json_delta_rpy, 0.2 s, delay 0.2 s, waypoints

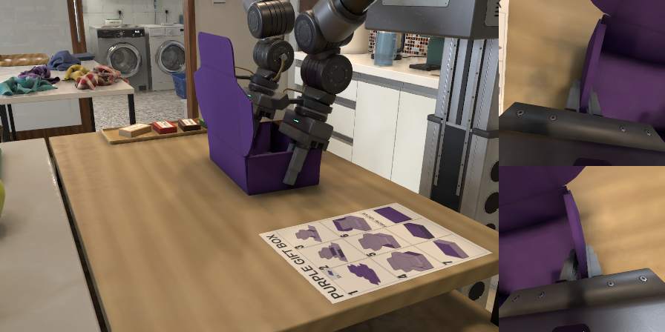R 519 -73 33, 34 0 -94, -2 -100 -1, 17. L 523 148 26, 35 0 -94, -2 -100 0, 9. Base. Camera 939 902 351, -38 -86 -33, -91 41 0

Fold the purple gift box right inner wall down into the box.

{"right": {"position": {"x": 2.0, "y": -1.9, "z": -0.6}, "rotation": {"roll": -0.4, "pitch": 0.1, "yaw": 0.2}, "grip": 0.04}, "left": {"position": {"x": -0.2, "y": 0.3, "z": -9.2}, "rotation": {"roll": -0.1, "pitch": 0.5, "yaw": 0.1}, "grip": 0.00}, "base": {"forward": 0.2, "left": 0.0, "turn_left": 0.0}}
